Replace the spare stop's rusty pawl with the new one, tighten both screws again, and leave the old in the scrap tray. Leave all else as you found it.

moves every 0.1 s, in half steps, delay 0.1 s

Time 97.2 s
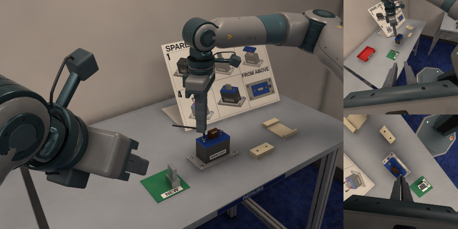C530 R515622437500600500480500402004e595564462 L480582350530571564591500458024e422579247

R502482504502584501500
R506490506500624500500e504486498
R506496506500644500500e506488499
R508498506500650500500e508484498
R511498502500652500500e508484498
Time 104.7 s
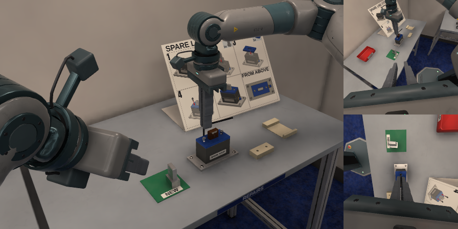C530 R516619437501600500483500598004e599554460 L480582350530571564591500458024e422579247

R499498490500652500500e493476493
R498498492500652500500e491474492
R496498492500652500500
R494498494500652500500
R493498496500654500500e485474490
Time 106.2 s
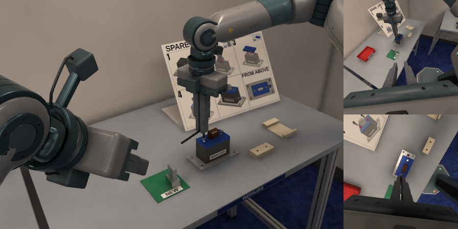C530 R515621436500600500572500430004e596544457 L480581350530571564591500458024e422579247

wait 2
R501498498
R502496497
R503496499
hold
R501496503
hold
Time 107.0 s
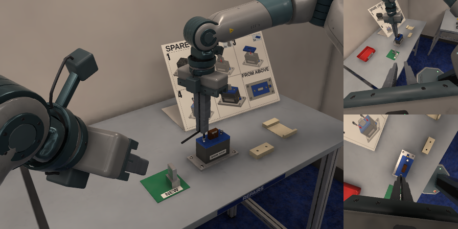C530 R515621436499600499572500430004e597544457 L480582350530571564591500458024e422579247

R498498499
R499500497
R502502497
R504502498
hold
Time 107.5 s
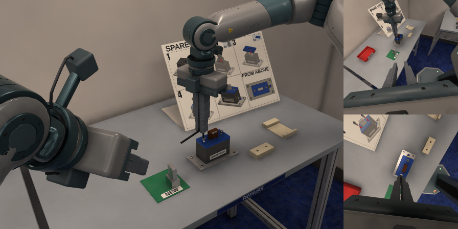C530 R515621436499600500572500431004e596544457 L480581350530571564591500458024e422579247

hold
R504500498
R505498496
R507498497
hold
R504496501
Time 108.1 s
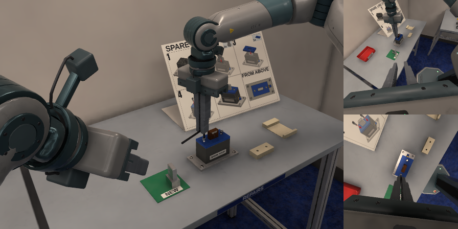C530 R515621436499600499572500430004e597544457 L480582350530571564591500458024e422579247

R501496503
R499498502
R496500499
R499502497
R502504497
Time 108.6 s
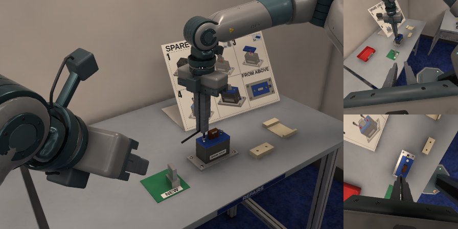C530 R515621436500600499572500431004e596544457 L480582350530571564591500458024e422579247

hold
hold
R503500499
hold
hold
R504498498500454500500 L503498499500500500506
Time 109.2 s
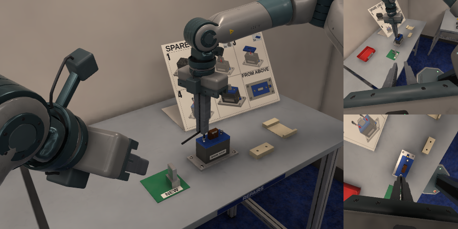C530 R515622436499600499572500430004e597544457 L480582350530571564591500458024e422579247

R508498496500408500500
R509498497500370500500e500520507
R509498497502358501500e503520507
R511498498502356501500e503520507
R510498499500364500500e503520507
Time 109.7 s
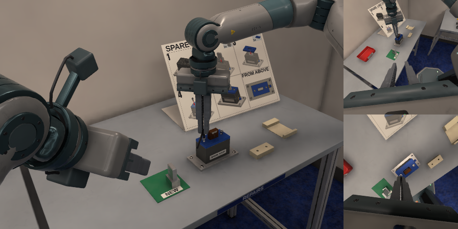C530 R516622436500600499600500491004e598547458 L480582350530571564591500458030e422579247

R507490500
R504478498500462500500
R502450494500498500500
R499430487497510501500 L502498497
R497434476484522494500
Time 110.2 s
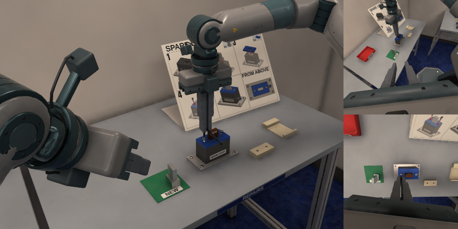C530 R516618436500600499593500536004e598546458 L480582350530571564591500458030e422579247

R494456465468534491500 L505500503
R492476454457544488500 L519508539
R487488448451548491500 L537516582
R484490444448550495500 L552522614e491492636
R483492446448552499500 L558522625
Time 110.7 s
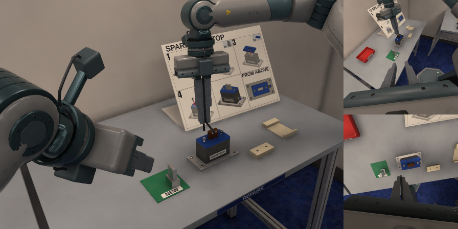C530 R514610427502597476599501512004e597548458 L484583357530571564590500457030e421578259

R483490446448552502500 L560522626
R482488445449552504500 L560522626
R477486444448550509500e552542513 L557522627
R474486442451548513500 L554522620
R469478434458542513500 L539514586
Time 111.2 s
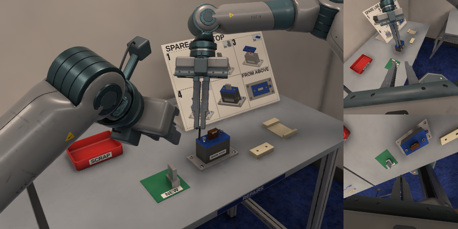C530 R510609417486582445597501476004e606556461 L495588383530572563590500457030e423577288

R464468423469532511500 L522508546
R465454419481520507500
R469448424
R479458448
R490476472 L501498498
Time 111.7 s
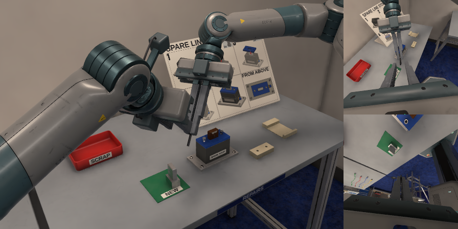C530 R504602402471571436591500459004e606556461 L499590392530571564591500458030e425578294

R497490491499500502500
hold
R501498498
hold
hold
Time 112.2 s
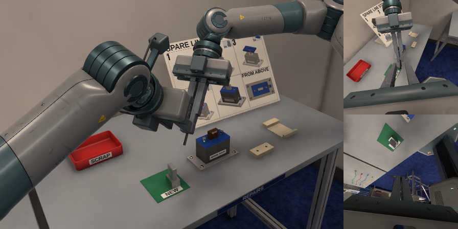C530 R503600401470570435591501458004e606555461 L499590392530571564591500458030e425578295

hold
R501498496 L499498494
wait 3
L501498498
hold
hold
L499494497
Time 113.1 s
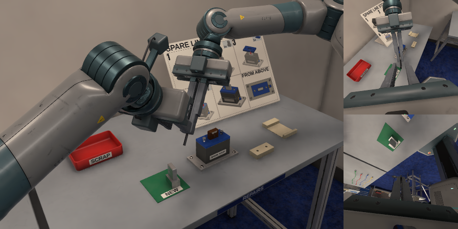C530 R503600400470570435591501458004e606555460 L499590392530571564591500458030e425578294

L498488496
hold
hold
hold
hold
L502498497500500500470
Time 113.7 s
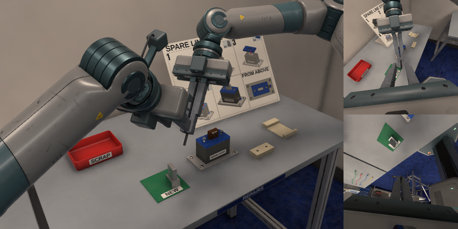C530 R503600400470570435591501458004e606555460 L499588392530571564591500458030e425577294

hold
hold
hold
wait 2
R501500496500500500540
R501500496500500500540
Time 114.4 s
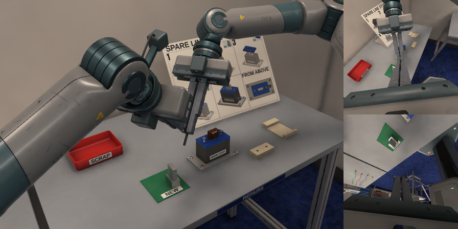C530 R503600400470570435591500458012e606555460 L499588391530571564591500458004e425577294

R499498497500500500540
R501498498502500501521
hold
hold
R508510510 L494484484
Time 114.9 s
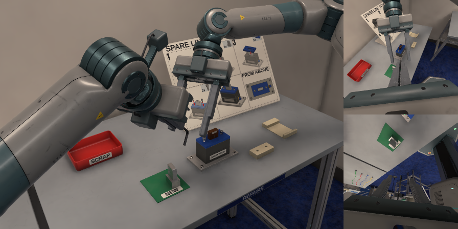C530 R503600400470570436591501458063e606555460 L499588391530571564591500458004e425577294

R516534534501500498500 L483460460
R526550558509508494500 L471446435
R531552569522518488500 L462448412
R532542572534528482500 L458464400
R532534572542534477500 L456480389
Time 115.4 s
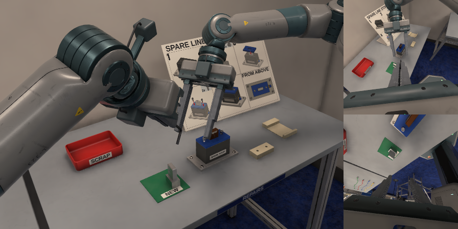C530 R508609411469577444588500452063e612556461 L493581380530571564591500458004e422573282

R531528573542536473500 L453492387
R534528575540536472500e501446484 L453498387e494516369
R536526577540536469500 L452500389
R538526576538536468500 L453500390
R539524574536536464500 L461498407
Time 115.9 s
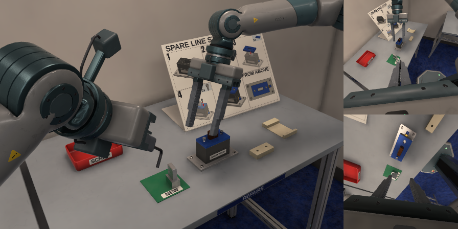C530 R515614426476594475573500431063e613547458 L483580358530571564591500458004e421576256

R541524573534536463500 L475500440
R538528569532534463500 L489500473
R535534559527530467500
R528544545519522474500
R517552525
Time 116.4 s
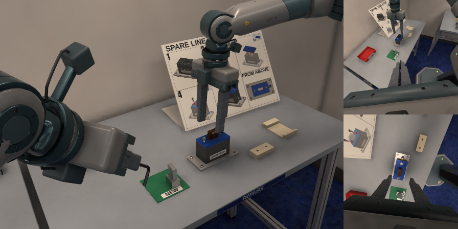C530 R522621439496600497555500417063e606540456 L480580350530571563590500457004e422578247

R509548511e476508503
R503532502
hold
hold
hold
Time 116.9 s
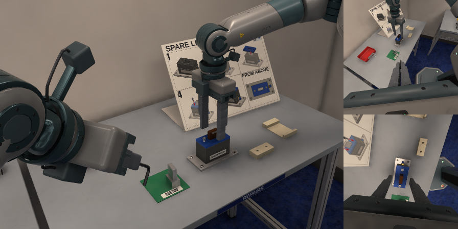C530 R523627441499600500554500416063e604541456 L480580350530571564591500458004e422578247

hold
hold
hold
R503498499 L503498499
L504498501
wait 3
L501498498
hold
R501504498500502500500
R503512499
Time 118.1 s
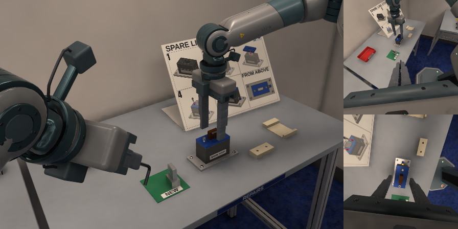C530 R523627441499600500554500416063e604541456 L480580351530571564591500457004e422578248

R503522499
R506528499500502500500
R506526499
R504516501500502500500
R503506499
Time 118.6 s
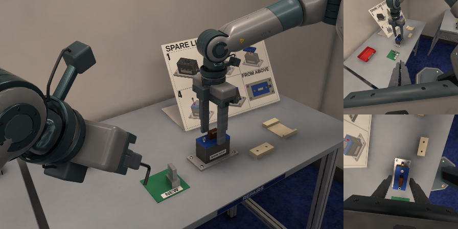C530 R523632441499600500552500415063e604543457 L480580351530571564591500458004e422578248

hold
hold
R501498498500500500460
R501498498500500500460
R501498498500500500460
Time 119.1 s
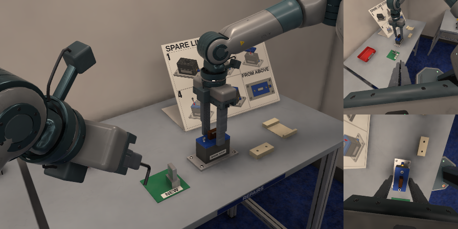C530 R523632441499600500552500415047e604544457 L480580351530571564591500458004e422578248

R501498498500500500490
R501498498500500500490
R501498498500500500490
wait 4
R503470499
R503442499
R503416495
R508412488500492500500
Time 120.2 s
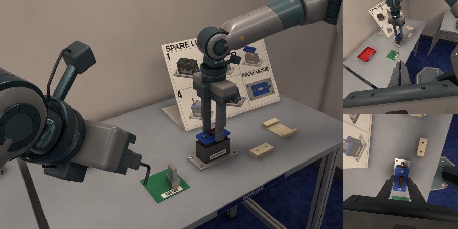C530 R524626441499600499552500415047e605541456 L480580351530571564591500457004e422578248

R512432482500456500500e509476489
R514456478500414500500
R518478473500382500500
R518490469500368500500
R520496466500364500500e504518508
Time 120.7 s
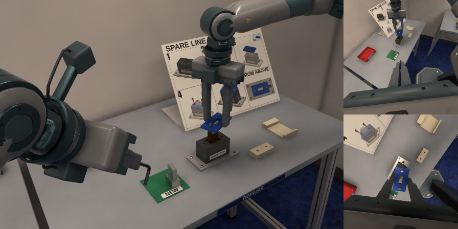C530 R526617437500600499589500454047e608540455 L480580351530571564591500458004e422578248

R522496464500362500500e503518507
R524498463500362500500e506516506
R524498463500362500500e507520507
R524498463500362500500e507520507
R524498463500362500500e504520508
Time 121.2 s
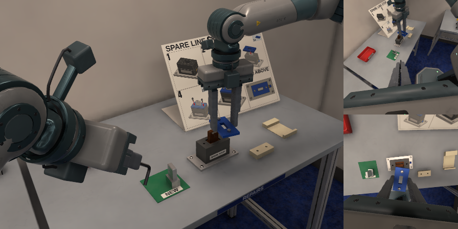C530 R529616430500600500588500547047e610543457 L480580351530571564591500458004e422578248

R524498463500362500500e504520508
R524498463498360499500e503518507
R523500465498360499500e503520507
R522502467498360499500e503518507
R520506470500362500500e500522507
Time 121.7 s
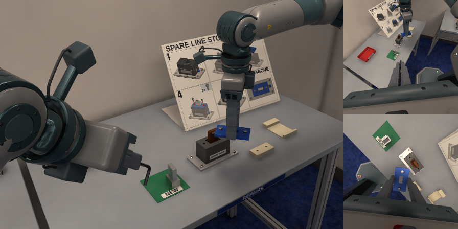C530 R533617423501600500510500599047e611547458 L480580351530571564591500458004e422578248

R518514473500368500500e497524508
R517538475500400500500e495534511
R514564478498438499500e492538512
R511590483498472499500e488546514
R507604490e488548514
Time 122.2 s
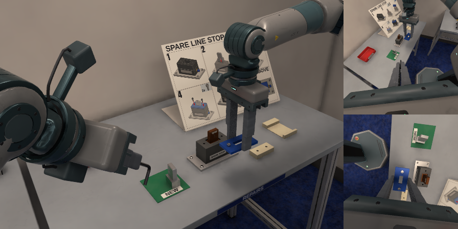C530 R536626417501600500448501585047e610553460 L480580351530571564591500458004e422578248

R504608493
R503606495
R502582497
R501552498
R503526499
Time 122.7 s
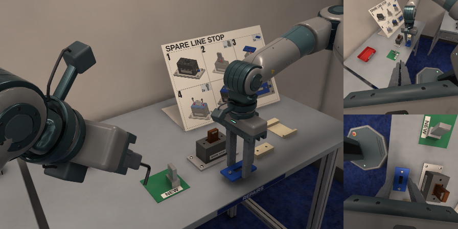C530 R536645417501600500447501585047e607563462 L480580351530571564591500458004e422578248

R503512499
hold
hold
hold
hold
R501498498502498501514
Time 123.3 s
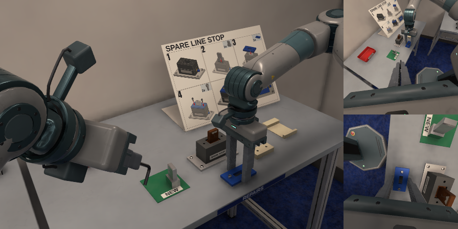C530 R536647417501600500447501585047e607564462 L480580351530571564591500458004e422578248

R501498498502498501513
hold
R501498498500500500500
R500484500
R502456501
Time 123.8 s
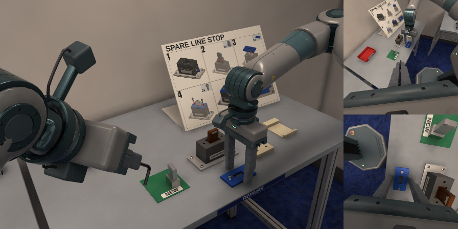C530 R536646417501600500447500585060e607564462 L480580351530571564591500458004e422578248

R502430501
R503414499e513456492
R501408498e509450489
R501408498
R494412508499500502500
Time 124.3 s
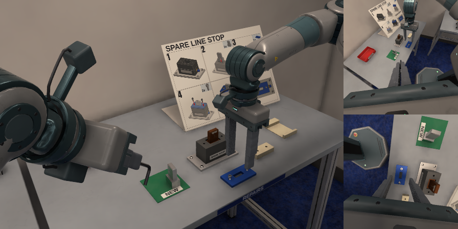C530 R536631417501600500447500585060e610556460 L480580351530571564591500458004e422578248

R482420527497500505500
R466438554492500512500
R446460584489500517500
R435486601487500520500e530528506
R432506606488500521500e517534507
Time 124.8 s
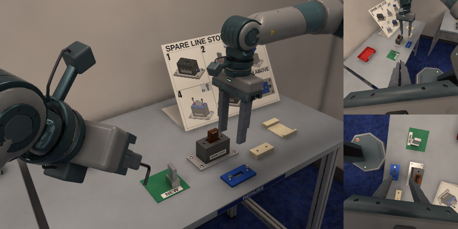C530 R529619428493600494447501585060e615556460 L480580351530571564591500458004e422578248

R444528588491500518500e510534507
R465548556e503534507
R483552525
R496536507
hold
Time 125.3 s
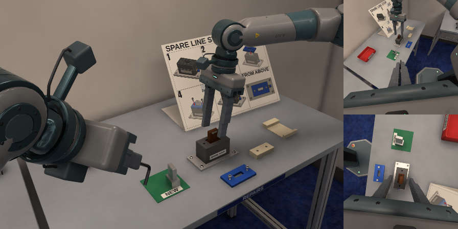C530 R521627440486598490446501584060e616561461 L480580351530571564591500458004e422578248

R501504498
hold
hold
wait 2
R501504498
R501508498
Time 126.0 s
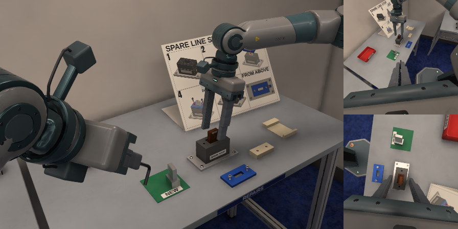C530 R521628440485598490447500584060e617562461 L480580351530571564591500458004e422578248

hold
hold
hold
hold
R501498498500500500460
R501498498500500500460
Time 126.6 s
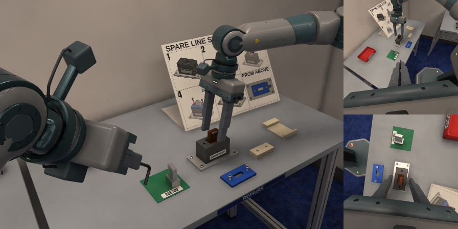C530 R521629440485598490447500584060e617562461 L480580351530571564591500458004e422578248

R501498498500500500460
R501498498500500500478
hold
hold
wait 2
R503472499
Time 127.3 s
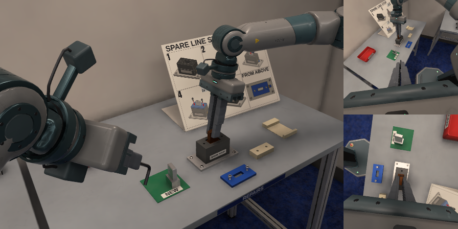C530 R521629440485598490447500585011e617562461 L480580351530571564591500458004e422578248

R500446500500502500500
R483428501502508501500
R460430502502516501500
R422450508502528501500
R396472512500538500500e402466495
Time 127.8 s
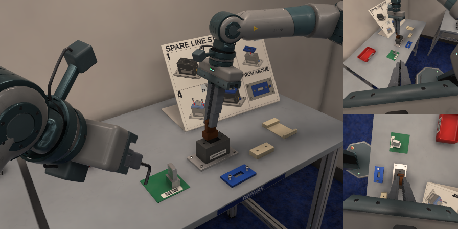C530 R516618441484598492453500588011e612557461 L480580351530571564591500458004e422578248

R377488515500546500500e386466491
R371492517502548501500
R369494516503550502500
R369494516502550501500
R367496515501550503500
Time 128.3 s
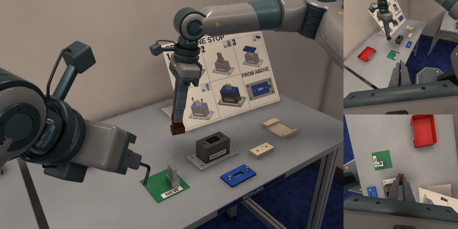C530 R491617445483599497484501599011e588552458 L480580351530571563591500458004e422578248

R365496516501550503500
R365498516502550504500
R365496516503552502500
R366496517502552501500e361500439
R366496517502552501500e358502427
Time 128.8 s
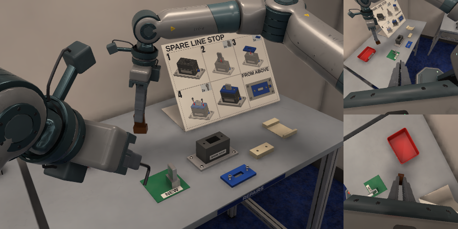C530 R463617449483599503519501598011e561551450 L480580351530571564591500458004e422577248

R369496516502550501500
R375502515503548502500
R401530511503538502500
R435554507503526502500
R469554503
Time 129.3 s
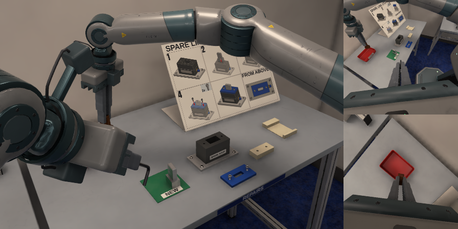C530 R440621452485599508547500588011e537555435 L480580350530571564591500458004e422577248

R491532503501506503500
R501510503
hold
hold
hold
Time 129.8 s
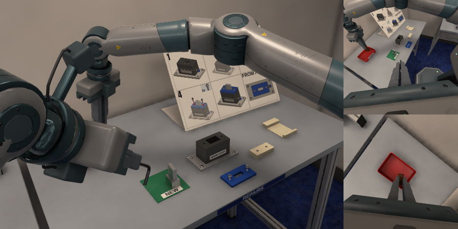C530 R439625453484598509550500587011e535558435 L480580350530571564591500458004e422577248

hold
hold
R507496500
hold
hold
hold
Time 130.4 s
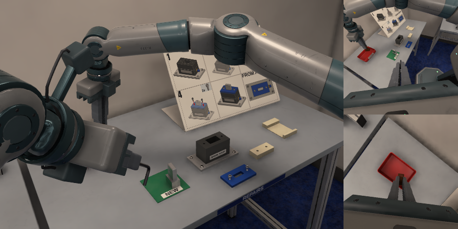C530 R439626453485598509550500587011e536557435 L480580350530571564591500458004e422578248

hold
R503518499
R503540499
R504558501
R503556502
R504544501
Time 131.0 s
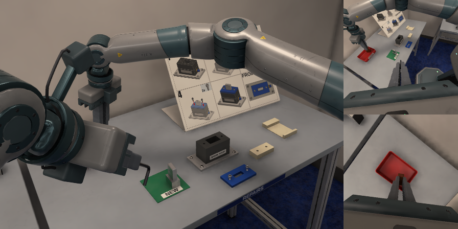C530 R439633453485598509550500587011e535561436 L480580350530571564591500458004e422578248

R503526499
hold
hold
hold
hold
R503502499500500500524
